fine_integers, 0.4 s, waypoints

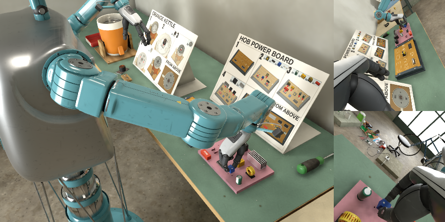R 434 -339 45, 0 0 -100, -100 2 0, 2, tips 15 35 124, 15 61 125, 7 44 65. L 413 284 263, 0 0 -100, -42 91 0, 96, tips 15 12 123, 21 -106 124, 4 -106 125. Base. Camera -37 -891 808, 35 72 -60, 87 -48 -8
43377,-33871,4461,-21947,22457,9,196,1490,3547,12404,1543,6113,12524,686,4374,6525,41291,28447,26260,-6707,30654,-2,9600,1517,1197,12310,2118,-10566,12424,411,-10620,12530,0,0,0

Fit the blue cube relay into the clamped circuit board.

43339,-32211,8553,-20013,24181,-42,0,1610,4922,11951,1742,4825,12117,690,4479,6295,41283,28451,26265,-6707,30652,-1,9600,1517,1197,12310,2120,-10566,12424,411,-10620,12530,-4,-11,0
